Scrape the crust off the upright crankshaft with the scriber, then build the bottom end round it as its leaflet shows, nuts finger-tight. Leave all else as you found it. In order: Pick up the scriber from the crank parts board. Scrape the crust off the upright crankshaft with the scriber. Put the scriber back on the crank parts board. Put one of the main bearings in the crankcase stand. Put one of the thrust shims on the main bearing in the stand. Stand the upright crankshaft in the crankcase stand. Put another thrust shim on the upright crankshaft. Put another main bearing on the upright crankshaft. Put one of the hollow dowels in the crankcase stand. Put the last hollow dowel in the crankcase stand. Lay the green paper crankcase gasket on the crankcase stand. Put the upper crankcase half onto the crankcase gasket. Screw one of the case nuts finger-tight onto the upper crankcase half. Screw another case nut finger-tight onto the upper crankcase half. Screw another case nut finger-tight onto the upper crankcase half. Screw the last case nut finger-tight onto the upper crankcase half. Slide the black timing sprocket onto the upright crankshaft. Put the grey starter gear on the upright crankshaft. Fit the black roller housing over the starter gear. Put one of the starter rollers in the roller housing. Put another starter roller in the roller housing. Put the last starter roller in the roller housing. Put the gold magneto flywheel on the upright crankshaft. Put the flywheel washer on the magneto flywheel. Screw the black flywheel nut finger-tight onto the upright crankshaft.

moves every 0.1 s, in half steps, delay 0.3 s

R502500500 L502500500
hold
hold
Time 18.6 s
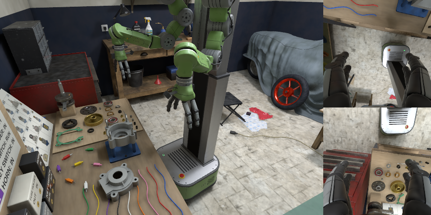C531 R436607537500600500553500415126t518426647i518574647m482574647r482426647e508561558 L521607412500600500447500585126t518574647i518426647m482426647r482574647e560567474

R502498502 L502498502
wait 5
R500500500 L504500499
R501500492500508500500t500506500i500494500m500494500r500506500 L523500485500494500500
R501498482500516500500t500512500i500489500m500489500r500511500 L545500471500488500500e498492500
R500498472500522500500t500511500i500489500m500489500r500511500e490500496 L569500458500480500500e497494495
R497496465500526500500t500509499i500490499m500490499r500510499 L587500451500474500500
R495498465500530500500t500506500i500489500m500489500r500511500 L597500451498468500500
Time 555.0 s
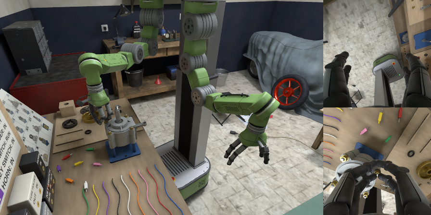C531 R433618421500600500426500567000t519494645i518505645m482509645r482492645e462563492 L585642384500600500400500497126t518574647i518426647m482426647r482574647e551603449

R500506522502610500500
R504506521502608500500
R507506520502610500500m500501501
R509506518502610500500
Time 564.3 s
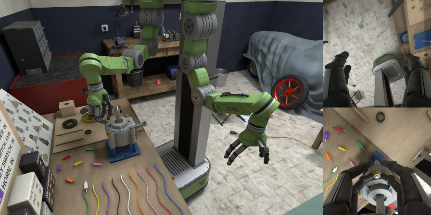C531 R431620426501600500534499594017t519484647i518516646m482515646r482484646e462571495 L585642384500600500400500497126t518574647i518426647m482426647r482574647e551603449

hold
hold
hold
R503496496500462502500
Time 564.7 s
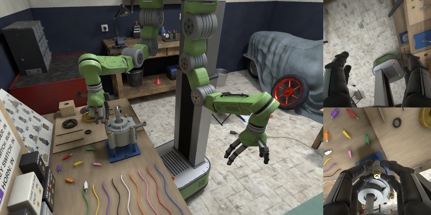C531 R431620424501600500504500600017t519484647i518516646m482515646r482484646e462569494 L585642384500600500400500497126t518574647i518426647m482426647r482574647e551603449

R504496489500422502500
R504494487500404500500
R506494487500404500500
R510496492500404500500
R511496494498410500500e505476495 Le500502498
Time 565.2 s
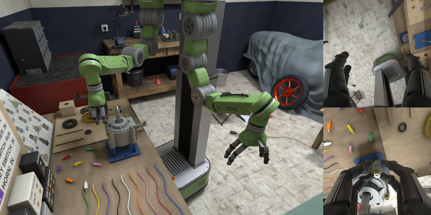C531 R431619423500600500478500598017t519484647i518516646m482515646r482484646e462568493 L585642384500600500400500497126t518574647i518426647m482426647r482574647e551603449

R509496498498442500500r500499501
hold
R501500504500496500500
R501502504
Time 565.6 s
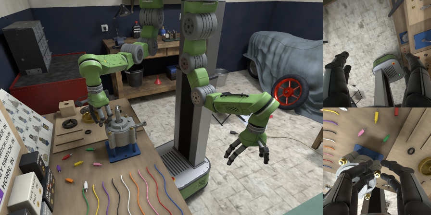C531 R433618420500600500421500562017t519484647i518516646m482515646r482485646e462563492 L585642384500600500400500497126t518574647i518426647m482426647r482574647e551603449

Rt500504500i500498500m500498500r500503500
Rt500506500i500496500m500496500r500505500
Rt500506500i500496500m500496500r500505500
Ri500495500m500496500r500504500
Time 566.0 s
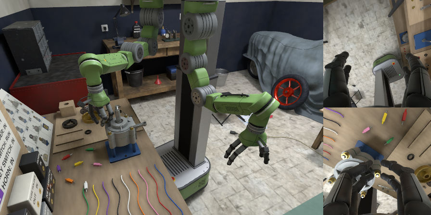C531 R433618420500600500415500553017t519484647i518516646m482515646r482484647e462562491 L585642384500600500400500497126t518574647i518426647m482426647r482574647e551603449

Rt500503499i500497499m500497499r500504499
Rt500506497i500491497m500491497r500509496
Rt500499500i500499500m500498500r500501500
R500498502500504500500r500499501
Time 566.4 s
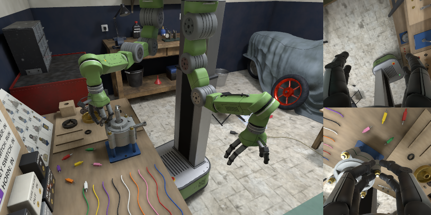C531 R433619420500600500415500553006t519490647i518512646m482512646r482489647e463562491 L585642384500600500400500497126t518574647i518426647m482426647r482574647e551603449

R499498504500514500500m500500501
R495500507500548500500i500501501r500499501
R492500513500584500500
R491502517500604500500m500498500
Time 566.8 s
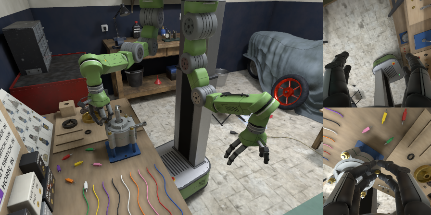C531 R433618420500600500416500554002t519491646i518509646m482510646r482491646e463562491 L585642384500600500400500497126t518574647i518426647m482426647r482574647e551603449

R494502519500610500500
R496502520500610500500m500497500
R500504520500610500500
R505504519502610500500m500496499
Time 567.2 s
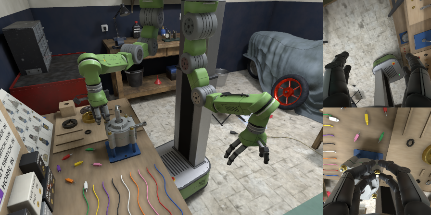C531 R432618422500600500453500588004t519490647i518510647m482511647r482490647e462564492 L585642384500600500400500497126t518574647i518426647m482426647r482574647e551603449

R507504520502610500500r500502499
R509504518502608500500
R511504516500608500500
R514504513500610500500m500496498r500503499
